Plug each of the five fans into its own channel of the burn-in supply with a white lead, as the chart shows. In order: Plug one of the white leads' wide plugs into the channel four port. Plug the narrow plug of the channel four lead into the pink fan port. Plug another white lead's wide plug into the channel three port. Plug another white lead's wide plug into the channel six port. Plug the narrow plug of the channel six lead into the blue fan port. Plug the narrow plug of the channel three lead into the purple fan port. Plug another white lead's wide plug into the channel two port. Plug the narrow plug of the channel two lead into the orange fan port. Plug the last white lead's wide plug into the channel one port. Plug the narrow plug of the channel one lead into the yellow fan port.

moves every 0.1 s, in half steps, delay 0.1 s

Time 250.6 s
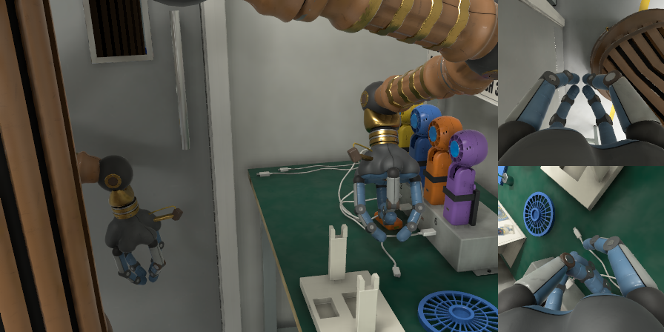C523 R568637477497581441504559581000t500534614i520500679m499491639r480500679e585534426 L432683519513599509582494443015t500518679i518500678m500482679r483500678e328574494

Rt500500507
R498498498t500500507
hold
Ri494500499r506500499
Rt500499505
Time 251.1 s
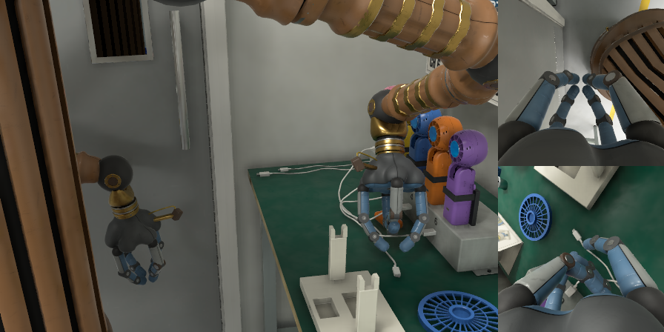C523 R568640475495581442507558581000t500534615i520500679m499492640r480500679e585536424 L432683519513599509582494443015t500518679i518500678m500482679r483500678e328574493

Rt500499504i494500499r506500499
Ri495500500r504500500
Rt500500505i498500501
Rt500500506
hold
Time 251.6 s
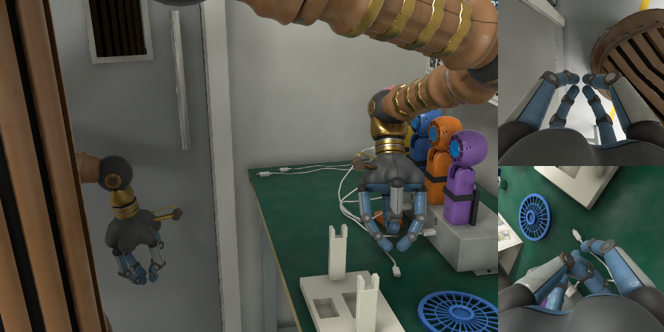C523 R569640475495581442506558581000t500534614i513500679m499491639r487500679e585536424 L432683519513599509582494443015t500518679i518500678m500482679r483500678e328574494

Rt500500507
hold
hold
R499510492500502500500t500500505
R499522486500504500500t500499504
R498524484500504500500
